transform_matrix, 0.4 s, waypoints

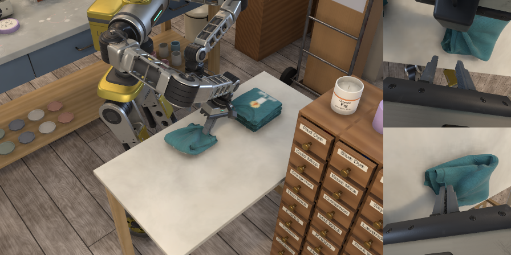R 340 -172 46, -30 -29 -91, -48 -78 41, 2. L 268 -104 92, 1 -24 -97, -51 -84 20, 37. Base. Camera 643 -1244 1139, -23 68 -70, 95 30 -2
right matrix: 0.828 -0.476 -0.296 0.340 -0.553 -0.779 -0.294 -0.172 -0.091 0.407 -0.909 0.046; gripper: 0.002
left matrix: 0.859 -0.511 0.014 0.268 -0.493 -0.836 -0.242 -0.104 0.136 0.201 -0.970 0.092; gripper: 0.037
base: 0.000 0.000 0.000

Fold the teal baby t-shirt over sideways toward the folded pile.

right matrix: 0.828 -0.476 -0.296 0.340 -0.554 -0.779 -0.295 -0.179 -0.091 0.408 -0.908 0.051; gripper: 0.001
